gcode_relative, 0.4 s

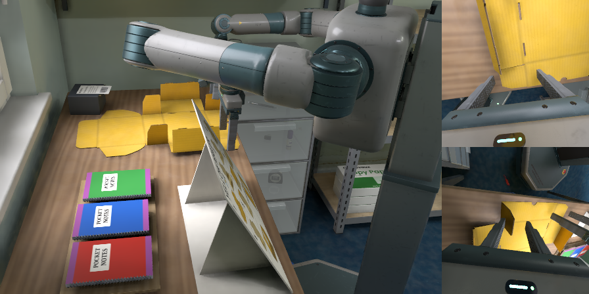R 583 -268 848, -11 42 -90, -57 72 40, 54. L 439 -80 809, 6 -6 -100, 61 -79 8, 112. Base. Camera -84 1063 1492, 37 -78 -50, -90 -44 3

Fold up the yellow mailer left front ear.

T1 G91 G1 X1.7 Y-2.2 Z-38.2 A-16.2 B-12.6 C1.9 S54.2
T2 G91 G1 X0.4 Y-0.7 Z-0.3
